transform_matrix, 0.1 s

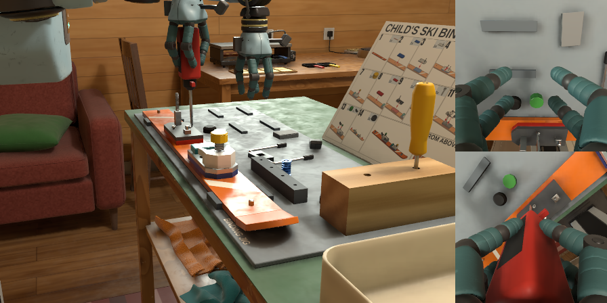R 375 79 1008, 2 5 -100, -69 -72 -4, 15, tips 20 -15 128, 19 16 128, -19 17 129, -19 -19 130. L 534 99 930, 0 0 -100, 0 -100 0, 39, tips 19 28 131, 19 -28 131, -19 -28 131, -19 28 131. Base. Camera 89 -955 1140, 32 90 -30, 94 -34 0
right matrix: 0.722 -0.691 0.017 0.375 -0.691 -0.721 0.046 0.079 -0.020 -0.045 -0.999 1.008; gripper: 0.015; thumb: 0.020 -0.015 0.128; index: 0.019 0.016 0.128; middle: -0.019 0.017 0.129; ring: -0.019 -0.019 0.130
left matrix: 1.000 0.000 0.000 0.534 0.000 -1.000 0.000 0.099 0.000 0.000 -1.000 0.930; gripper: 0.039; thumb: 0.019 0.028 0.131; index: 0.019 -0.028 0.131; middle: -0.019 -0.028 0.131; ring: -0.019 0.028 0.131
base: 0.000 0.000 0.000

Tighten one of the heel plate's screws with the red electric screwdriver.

right matrix: 0.722 -0.692 0.012 0.374 -0.691 -0.721 0.046 0.080 -0.023 -0.042 -0.999 1.006; gripper: 0.000; thumb: 0.018 0.008 0.116; index: 0.019 -0.020 0.105; middle: -0.019 -0.022 0.103; ring: -0.019 0.022 0.103
left gripper: 0.040; index: 0.019 -0.029 0.131
